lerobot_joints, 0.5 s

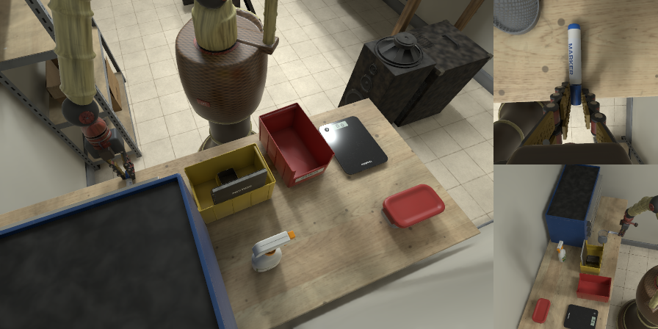R joints 9 28 31 91 15 26 -68, 615 -64 21, 9 10 -99, 70 -71 0, 17. Torso joints 330. Camera 830 490 807, -45 -21 -87, -41 91 -1
{"j1.pos": 9.4, "j2.pos": 28.5, "j3.pos": 30.6, "j4.pos": 91.1, "j5.pos": 15.1, "j6.pos": 25.9, "j7.pos": -67.5, "grip.pos": 13, "t1.pos": 330.0}

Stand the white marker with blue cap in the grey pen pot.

{"j1.pos": 9.5, "j2.pos": 24.2, "j3.pos": 29.1, "j4.pos": 93.1, "j5.pos": 14.1, "j6.pos": 29.2, "j7.pos": -66.3, "grip.pos": 7, "t1.pos": 330.0}
